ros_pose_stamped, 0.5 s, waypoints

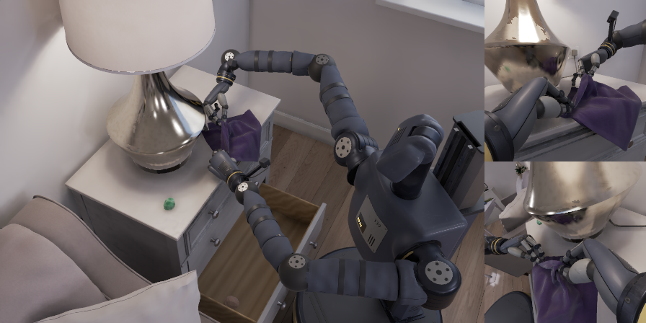R 399 -544 798, -12 76 -63, 99 6 -12, 0, tips 18 43 123, 26 52 126, 6 45 124, -13 102 122, -22 42 51. L 420 -429 759, -20 -75 -63, -60 60 -52, 0, tips 14 -42 126, 25 -48 125, 6 -52 127, -10 -43 56, -22 -42 51. Camera 692 661 2007, -19 -63 -75, -96 28 1
right_pose: {position: {x: 0.3989, y: -0.5437, z: 0.7985}, orientation: {x: -0.640, y: -0.638, z: -0.252, w: 0.347}}
right_gripper: {position: 0.0000}
right_thumb: {thumb_x: 0.0179, thumb_y: 0.0430, thumb_z: 0.1233}
right_index: {index_x: 0.0256, index_y: 0.0523, index_z: 0.1263}
right_middle: {middle_x: 0.0055, middle_y: 0.0454, middle_z: 0.1237}
right_ring: {ring_x: -0.0125, ring_y: 0.1021, ring_z: 0.1219}
right_little: {little_x: -0.0217, little_y: 0.0420, little_z: 0.0511}
left_pose: {position: {x: 0.4200, y: -0.4287, z: 0.7590}, orientation: {x: 0.254, y: -0.866, z: 0.367, w: 0.225}}
left_gripper: {position: 0.0000}
left_thumb: {thumb_x: 0.0140, thumb_y: -0.0419, thumb_z: 0.1256}
left_index: {index_x: 0.0254, index_y: -0.0483, index_z: 0.1251}
left_middle: {middle_x: 0.0064, middle_y: -0.0518, middle_z: 0.1274}
left_ring: {ring_x: -0.0101, ring_y: -0.0427, ring_z: 0.0556}
left_little: {little_x: -0.0219, little_y: -0.0418, little_z: 0.0509}

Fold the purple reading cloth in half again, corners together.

right_pose: {position: {x: 0.4039, y: -0.5460, z: 0.7975}, orientation: {x: -0.640, y: -0.638, z: -0.252, w: 0.347}}
right_thumb: {thumb_x: 0.0196, thumb_y: 0.0721, thumb_z: 0.1077}
right_index: {index_x: 0.0179, index_y: 0.0328, index_z: 0.1176}
right_middle: {middle_x: 0.0046, middle_y: 0.0337, middle_z: 0.1160}
right_ring: {ring_x: -0.0125, ring_y: 0.1026, ring_z: 0.1217}
right_little: {little_x: -0.0216, little_y: 0.0420, little_z: 0.0511}
left_pose: {position: {x: 0.4201, y: -0.4290, z: 0.7569}, orientation: {x: 0.254, y: -0.866, z: 0.367, w: 0.225}}
left_thumb: {thumb_x: 0.0198, thumb_y: -0.0804, thumb_z: 0.1063}
left_index: {index_x: 0.0177, index_y: -0.0312, index_z: 0.1164}
left_middle: {middle_x: 0.0040, middle_y: -0.0300, middle_z: 0.1141}
left_ring: {ring_x: -0.0106, ring_y: -0.0421, ring_z: 0.0557}
left_little: {little_x: -0.0213, little_y: -0.0410, little_z: 0.0513}
